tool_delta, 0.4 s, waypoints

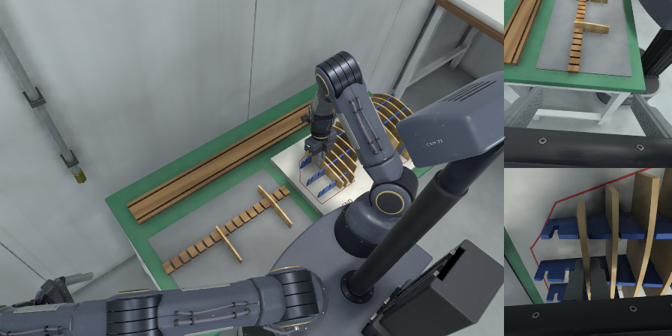R 309 1136 804, 15 97 -21, 79 0 61, 5. L -322 980 269, 61 64 46, 61 0 -79, 110. Base. Camera 1191, 5 83 56, 100 -5 0

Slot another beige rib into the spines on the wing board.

R503500508500500500495 L500500500 B500500500
